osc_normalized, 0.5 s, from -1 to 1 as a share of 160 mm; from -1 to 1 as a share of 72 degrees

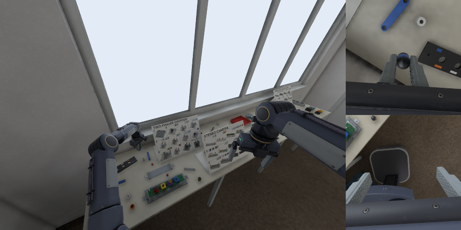R 400 -197 428, 0 0 -100, 0 -100 0, 110. L 609 435 88, 0 0 -100, -96 29 0, 21. Base. Camera 60 22 830, 81 20 -55, 24 -97 0

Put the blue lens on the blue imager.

[0.002, 0.001, 0.000, 0.000, 0.000, 0.000, -1.00, -0.072, -0.090, 0.082, -0.002, 0.003, 0.136, 1.00, 0.000, 0.000, 0.000]
